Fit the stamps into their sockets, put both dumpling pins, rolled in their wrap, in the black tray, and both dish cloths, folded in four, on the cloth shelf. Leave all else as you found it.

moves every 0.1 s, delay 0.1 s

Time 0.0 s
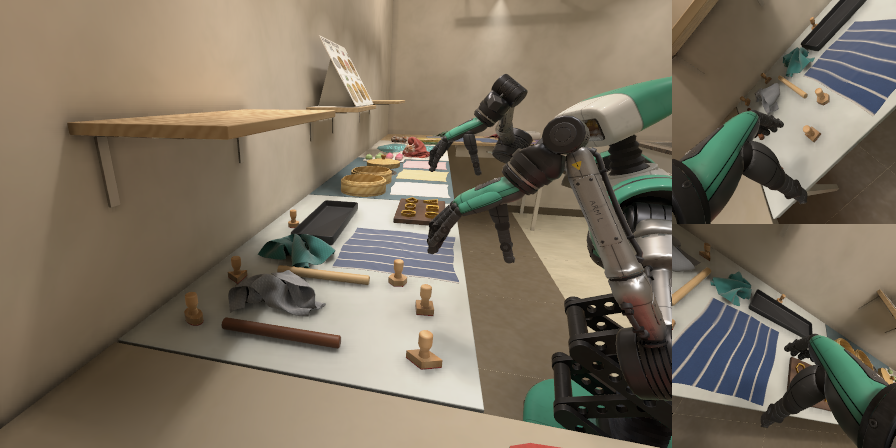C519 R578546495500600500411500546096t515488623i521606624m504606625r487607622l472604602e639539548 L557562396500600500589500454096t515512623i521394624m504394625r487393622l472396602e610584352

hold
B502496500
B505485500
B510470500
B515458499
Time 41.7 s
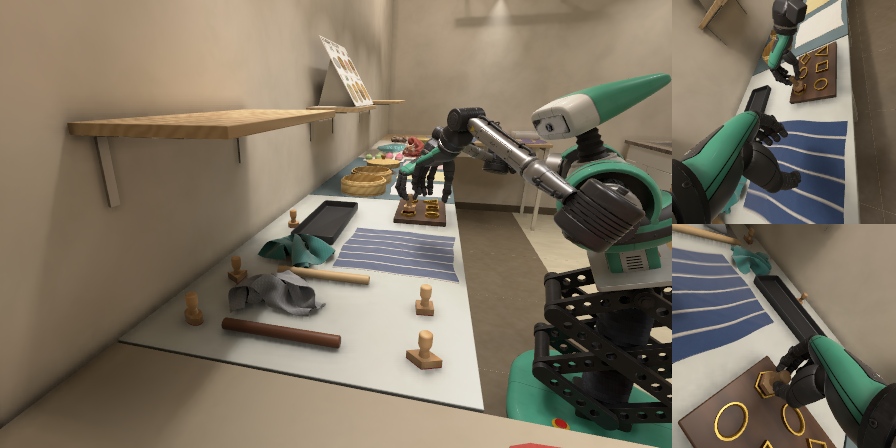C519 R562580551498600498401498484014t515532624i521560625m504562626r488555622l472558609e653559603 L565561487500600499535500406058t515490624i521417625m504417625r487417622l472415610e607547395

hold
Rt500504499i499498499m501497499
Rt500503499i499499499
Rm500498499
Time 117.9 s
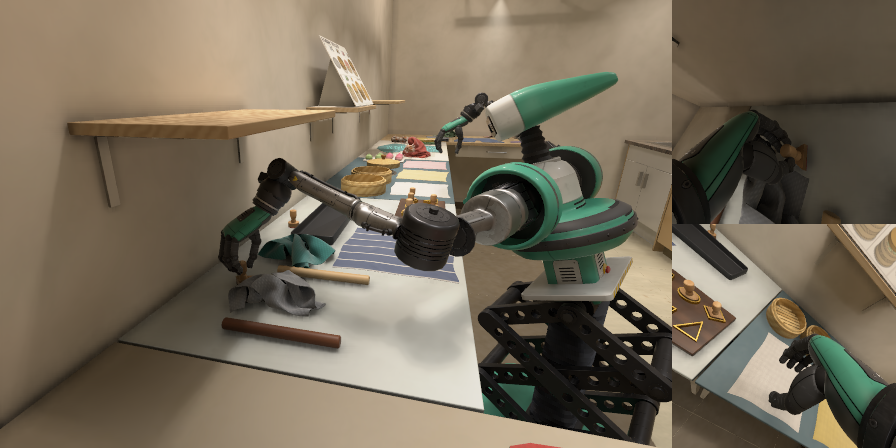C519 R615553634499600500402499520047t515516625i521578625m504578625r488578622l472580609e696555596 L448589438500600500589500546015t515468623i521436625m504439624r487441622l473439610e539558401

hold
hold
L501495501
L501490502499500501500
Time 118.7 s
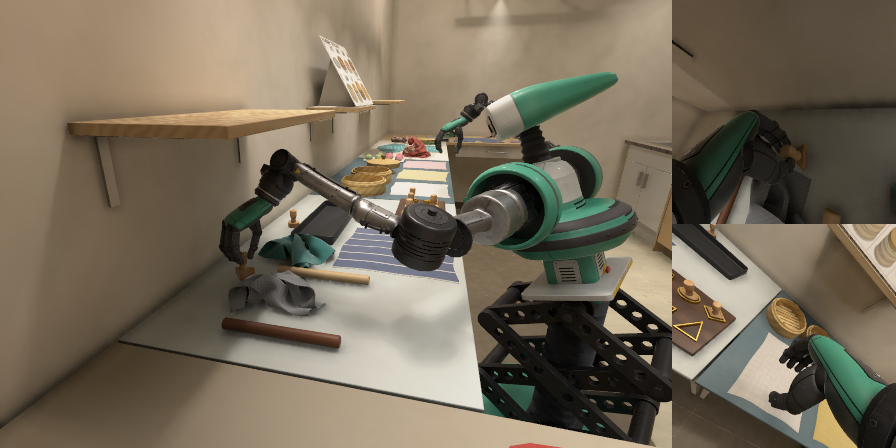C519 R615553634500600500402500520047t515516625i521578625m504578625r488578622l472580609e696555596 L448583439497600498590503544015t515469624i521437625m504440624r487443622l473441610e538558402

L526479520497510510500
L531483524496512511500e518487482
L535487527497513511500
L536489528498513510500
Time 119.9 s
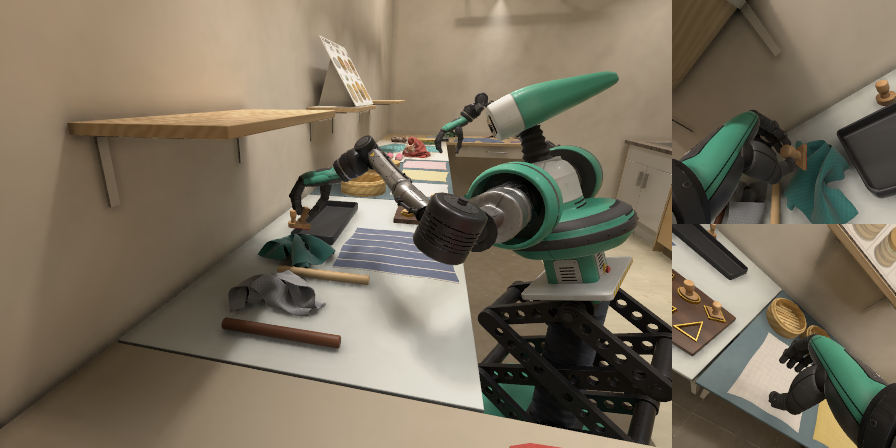C519 R615553634500600500402500520047t515516625i521578625m504578625r488578622l472580609e696555596 L482570481468595505593532483015t515469624i521437625m504440624r487443622l473441610e546552394

L527501542501519500500
L527500542501518500500
L526499542500517500500
L525499543500517500500
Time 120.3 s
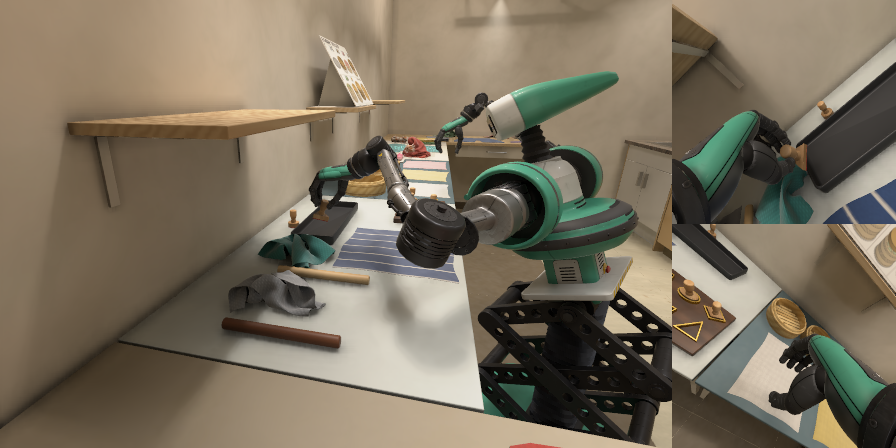C519 R615553634500600500402499520047t515516625i521578625m504578625r488578622l472580609e696555596 L493570500471595514585533458015t515469624i521437625m504440624r487443622l473441610e539557401

L527499542500516500500
L531499540500515500500e482514533
L534498538499513499500e483510535
L535498537498512499500e484509539
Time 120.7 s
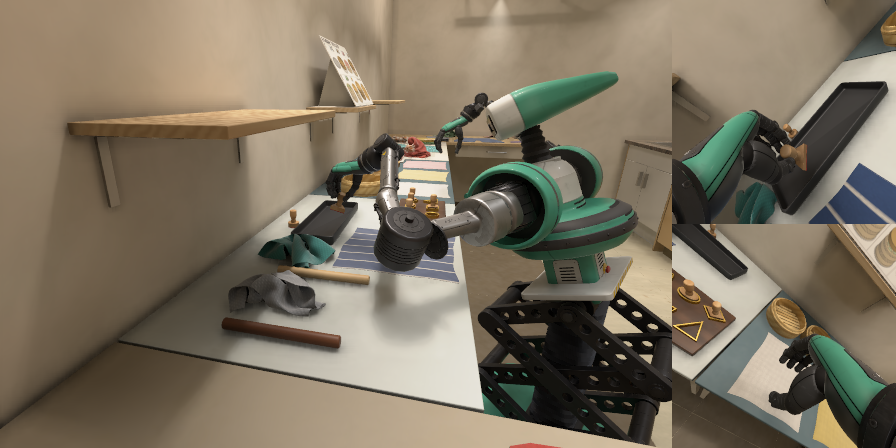C519 R615554634500600500402500520047t515516625i521578625m504578625r488578622l472580609e696555596 L505570519475595520572532439015t515469624i521437625m504440624r487443622l473441610e530564414

L536498536497511498500
L538499535497510498500
L540497536497509498500
L543495536496508497500
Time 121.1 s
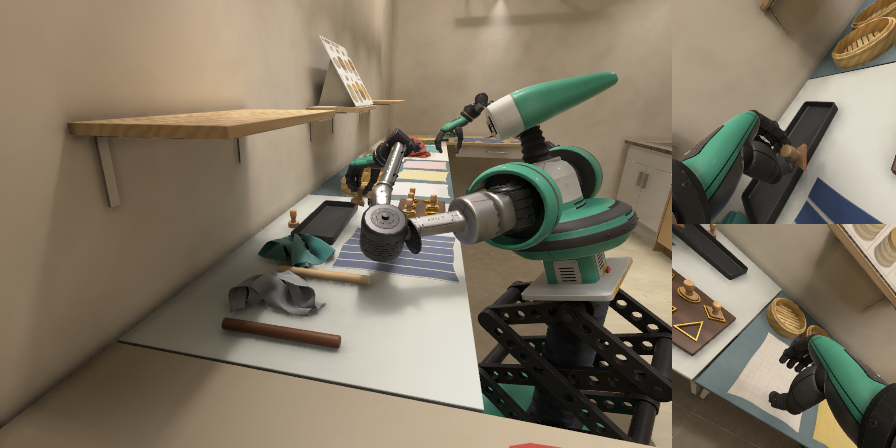C519 R615553634500600500402500520047t515516625i521578625m504578625r488578622l472580609e696555596 L521570535481596520562528426015t515469624i521437625m504440624r487443622l473441610e524568433

L545496533496508497500t500493498i500505499e499495553
L545498531496508497500e502492548
L543498530496507497500
L542497532496507498500
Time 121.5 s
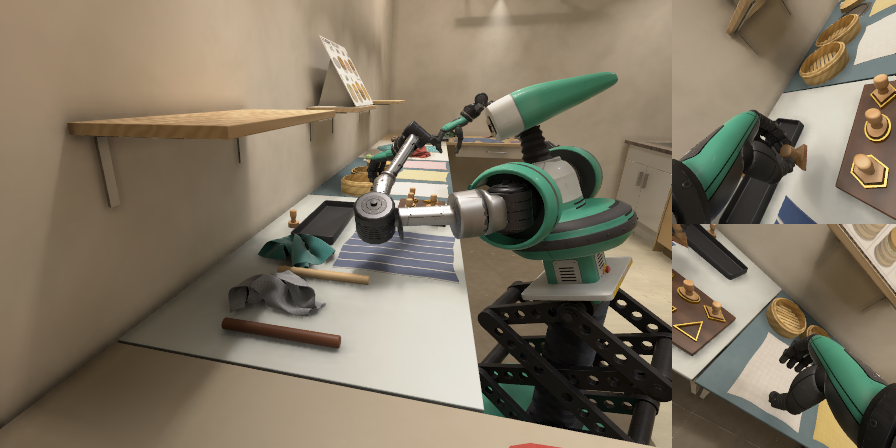C519 R615554634500600500402500520047t515516625i521578625m504578625r488578622l472580609e696555596 L541568550487598516553520418015t514468623i521437625m504440624r487443622l473441610e522567456

L543496532496508498500
L544496531496508497500
L543496532496508497500
L542497533496508497500e522487540
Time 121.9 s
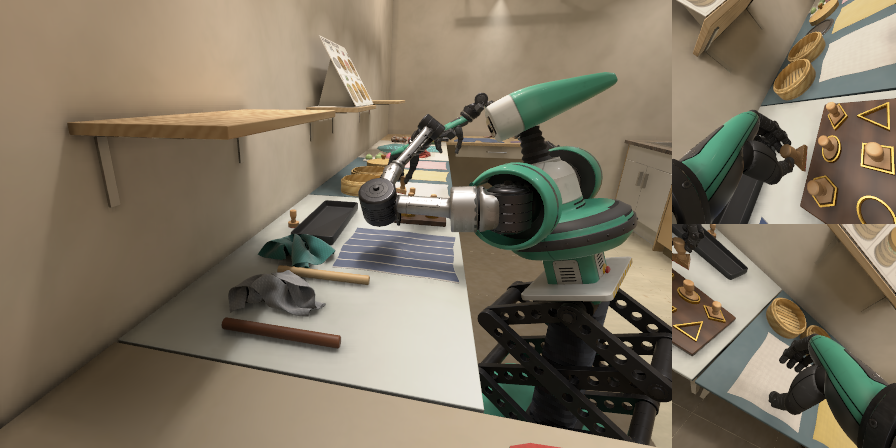C519 R615553634500600500402500520047t515516625i521578625m504578625r488578622l472580609e696555596 L560567564492599510544512411015t514468623i521437625m504440625r487443622l473441610e528563478

L544497533496507498500t502494499m500501500r500501500e523480536
L545495532497507498500e523469529
L542498529497507497500e523472525
L535502526498506497500e523485523
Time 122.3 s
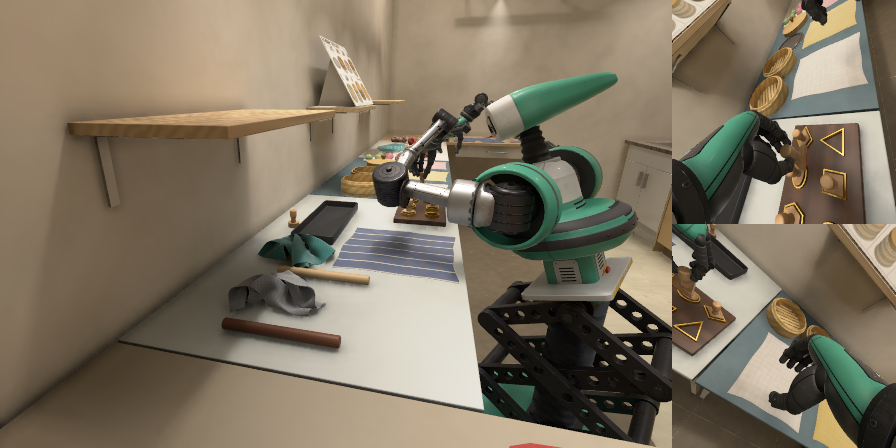C519 R615554634500600500402500520047t515516625i521578625m504578625r488578622l472580609e696555596 L579566578496600503534504406015t514468624i521437625m504440625r487443622l473441610e538554494

L522513518499504498500i500507498m500502499l500501500e515501516
L511521509500502499500e505509506
L504525503500501499500
L501524501
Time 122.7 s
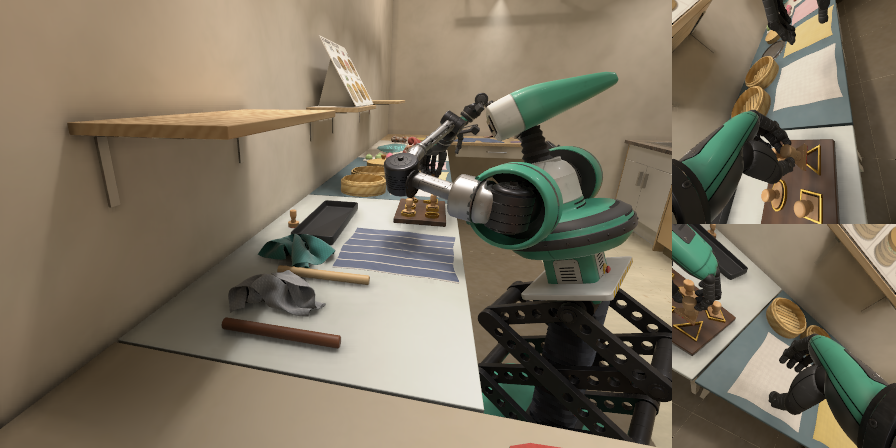C519 R615554634500600500402500520047t515516625i521578625m504578625r488578622l472580609e696555596 L590571586499600500528500404014t515468624i521437625m504441624r487444622l472442610e545552501

L500518500
L500511500
hold
L500501499
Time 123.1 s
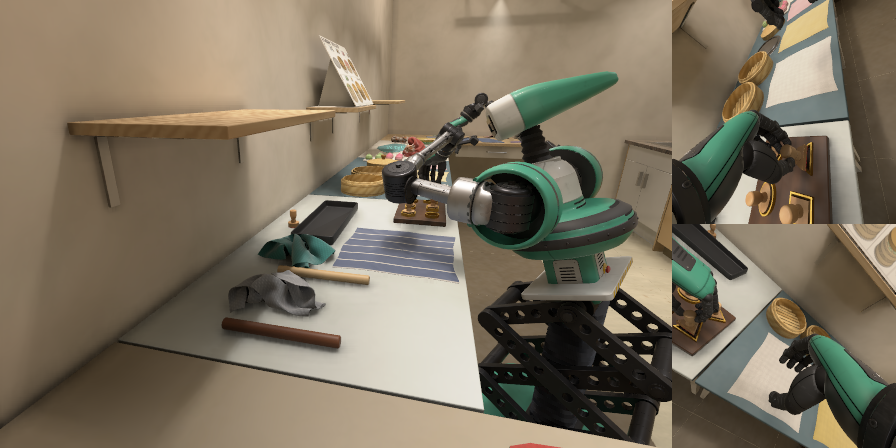C519 R615554634500600500402500520047t515516625i521578625m504578625r488578622l472580609e696555596 L590579587499600500528500404014t515468624i521437625m504441624r487444622l472442610e544557500

hold
hold
hold
L500500501
L500501501501500500500
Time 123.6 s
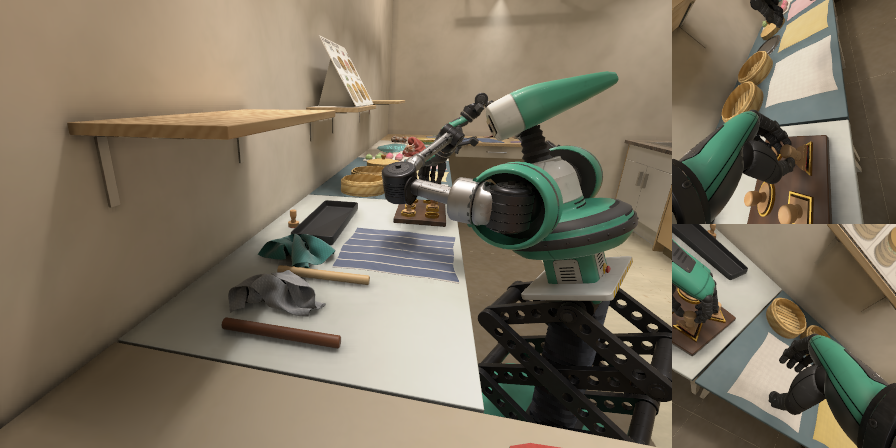C519 R615554634499600500402499520047t515516625i521578625m504578625r488578622l472580609e696555596 L590579586500600500528500404014t515468624i521437625m504441624r487444622l472442610e544557500

L501502500
L501501499501499500500
L500500500t502493498
L500501500
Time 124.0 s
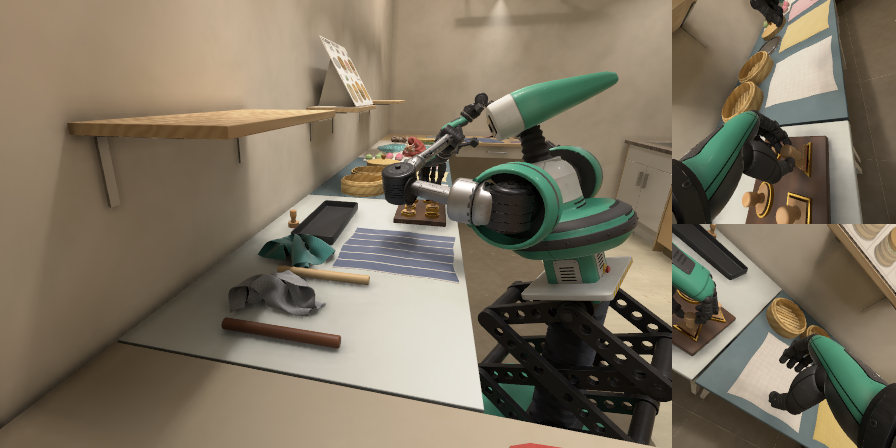C519 R615554634500600500402499520047t515516625i521578625m504578625r488578622l472580609e696555596 L590580587500600501528501404014t515468624i521437625m504441624r487444622l472442610e544557500

L500502500
L500503500
L500503500
L500503500
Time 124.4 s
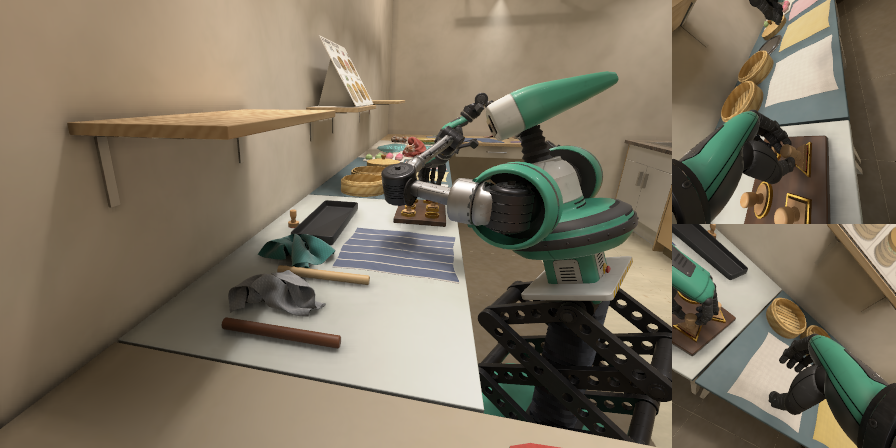C519 R615554634499600500402499520047t515516625i521578625m504578625r488578622l472580609e696555596 L590581587500600501529502404014t515468624i521437625m504441624r487444622l472442610e544558500

L500504500
L500504499
L500504499
L500504500
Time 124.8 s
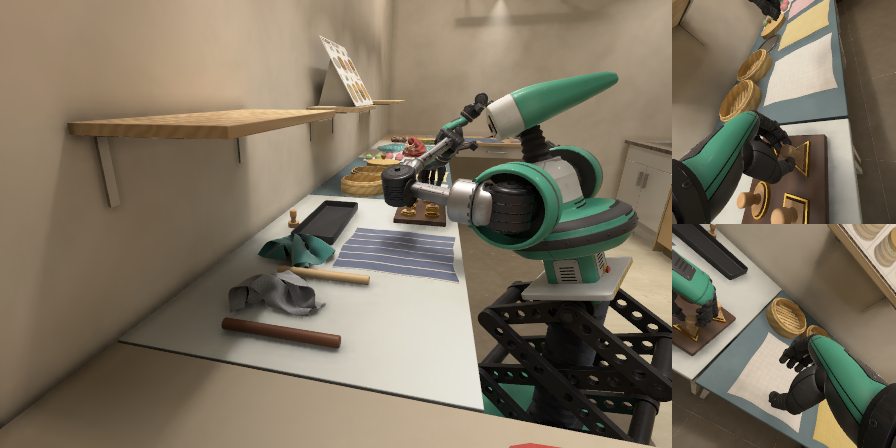C519 R615554634499600500402499520047t515516625i521578625m504578625r488578622l472580609e696555596 L590583587499600501528502404014t515468624i521437625m504441624r487444622l472442610e543559500

L500503500
hold
Lm500500501
hold
L500501500
Lt501495499i499505499
Lt500498500i500502500
Lt500501500i500499500m500499500r500499500l500499500
Lt500501500i500499500r500498500l500498500
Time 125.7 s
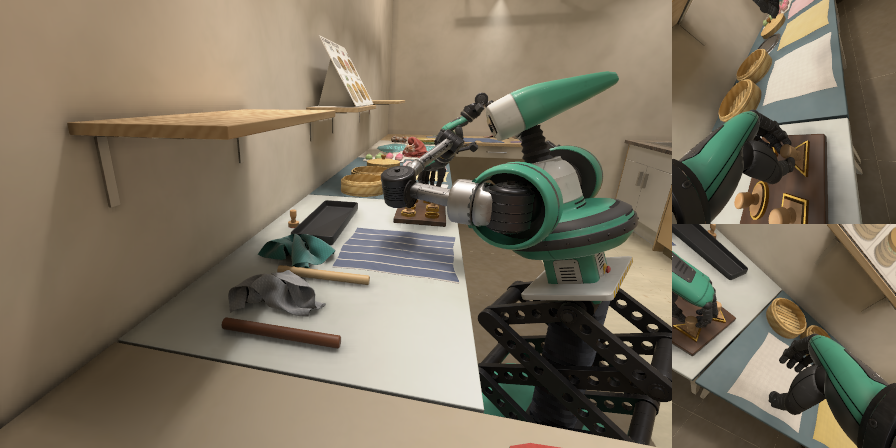C519 R615553634499600500402499520047t515516625i521578625m504578625r488578622l472580609e696555596 L590584587500600502528502404015t515469624i521437626m504441625r487444622l472442610e543560500

Lt500502500i500498500m500497500r500497500l500497500
Lt500502500i500497500m500497500r500497500l500497500
Lt500506500i500494500m500492500r500493500l500493500
Lt500511500i500490500m500487500r500485500l500485500
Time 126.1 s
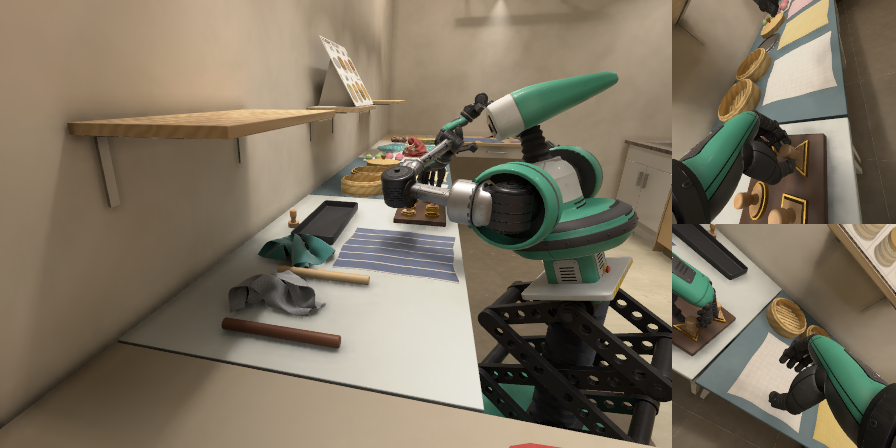C519 R615554634499600500402499520047t515516625i521578625m504578625r488578622l472580609e696555596 L590584587500600501528501404020t515471624i521435626m504438625r487441622l472439610e543560500

Li500491500m500488500
Lt500507500m500492500r500489500l500489500
Ll500494499
Lr500497500
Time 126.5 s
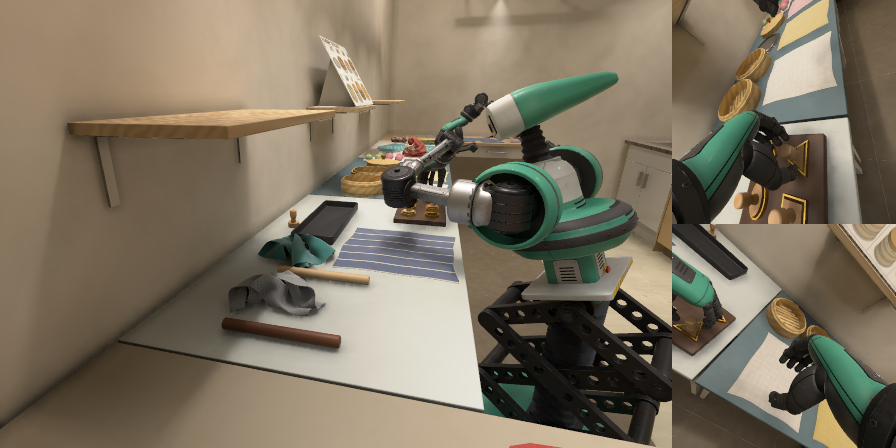C519 R615553634499600500402499520047t515516625i521578625m504578625r488578622l472580609e696555596 L590584587500600501528502404041t514481624i521424626m504425625r487426622l472424610e543560500

hold
hold
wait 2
L500496500
L500491499
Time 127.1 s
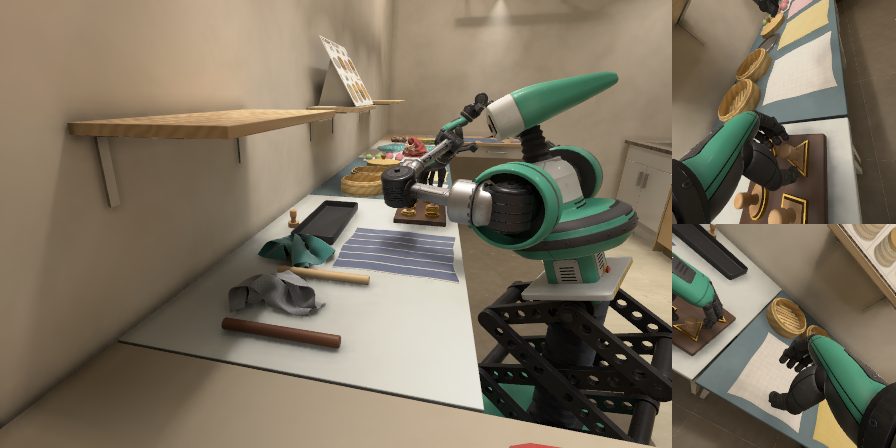C519 R615553634499600500402499520047t515516625i521578625m504578625r488578622l472580609e696555596 L590584587500600501528501404044t514482624i521424626m504424625r487423622l472421609e543560500

L500482499
L499475498
L496471497500499500500e500483499
L490472495501498501500
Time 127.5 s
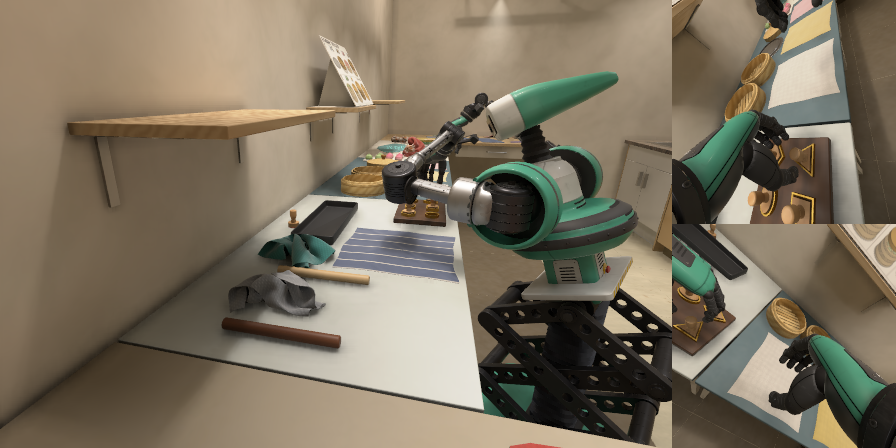C519 R615554634499600500402499520047t515516625i521578625m504578625r488578622l472580609e696555596 L590576586500600502529502404044t514482624i521424626m504424625r487423622l472421609e544557500

L476480490501495501500
L462489485501492500500
L453498480501490500500
L450502476501490501500
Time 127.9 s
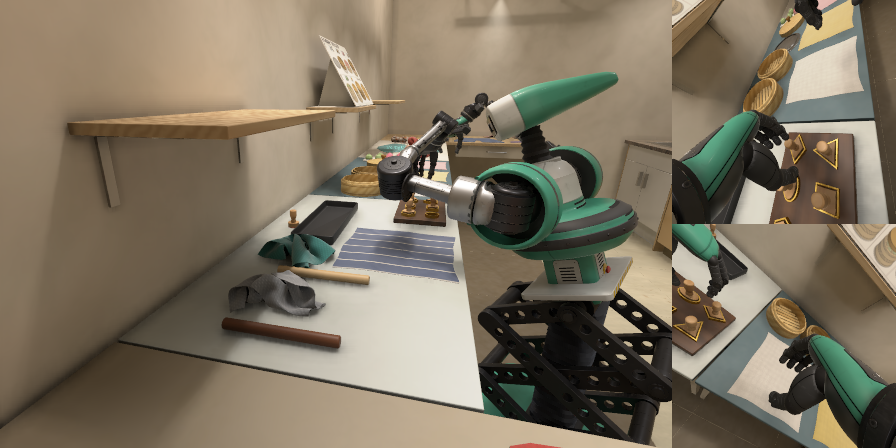C519 R615553634499600500402499520047t515516625i521578625m504578625r488578622l472580609e696555596 L577569582499600503537504407044t514482624i521424626m504424625r487423622l472421609e539553495

L450501476501490501500e478503467
L450498478501489501500e481500468
L449497478500489501500e484501469
L447498477500490501500e485504468
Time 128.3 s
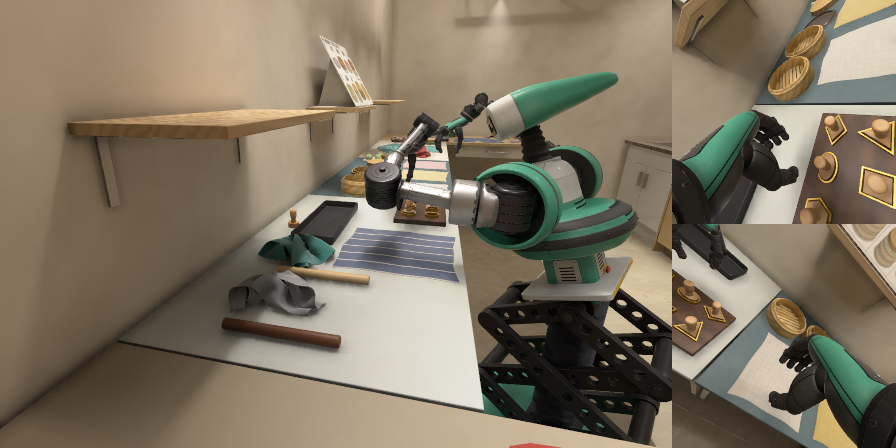C519 R615554634499600500402499520047t515516625i521578625m504578625r488578622l472580609e696555596 L555569571497600505552506415044t514482624i521424626m504424625r487423622l472421609e530555481

L446499475501490501500e487504466
L447502474501489501500e489505466
L449503476501489501500e492504470
L451505479500490501500e494505474
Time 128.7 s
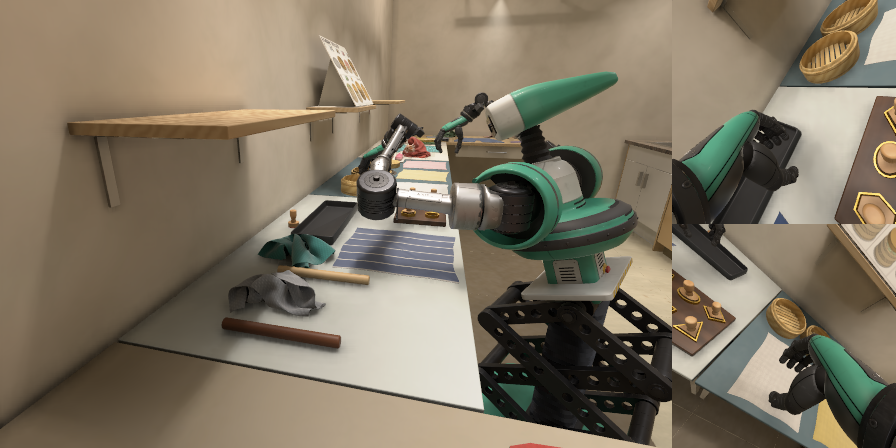C519 R615553634499600500402499520047t515516625i521578625m504578625r488578622l472580609e696555596 L532569560495600506565508424044t514482624i521424626m504424625r487423622l472421609e524557466

L450504480500490501500e496504476
L449504480500490500500e497503478
L450505480501490500500e498503479
L452508480500490501500e498504482
